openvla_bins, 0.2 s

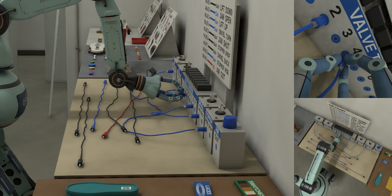R 127 -14 1908, 94 26 20, 25 -22 -94, 7, tips 0 -11 145, 9 5 144, -10 7 145. Base. Camera 1344, 2 -96 -28

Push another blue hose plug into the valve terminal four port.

129 128 127 128 128 128 17 128 128 128 128 128 128 128 128 128 128 128 128
